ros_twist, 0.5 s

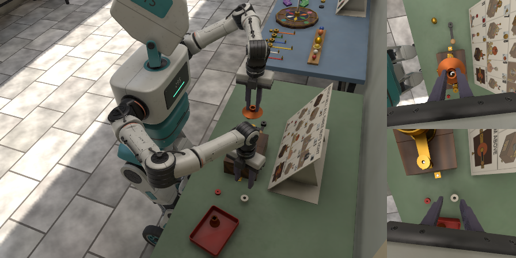R 474 -176 105, -1 0 -100, 96 -28 -1, 47. L 430 68 258, -1 1 -100, 100 1 -1, 25. Base. Camera 650 -856 1093, -33 62 -71, 92 39 -8

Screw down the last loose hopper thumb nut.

right_twist: {linear: {x: 0.011, y: -0.031, z: -0.083}, angular: {x: -0.01, y: 0.00, z: 0.48}}
right_gripper: {position: 0.047}
left_twist: {linear: {x: -0.002, y: -0.102, z: 0.012}, angular: {x: 0.00, y: 0.00, z: 0.00}}
left_gripper: {position: 0.014}
cmd_vel: {linear: {x: 0.000, y: 0.000}, angular: {z: 0.000}}
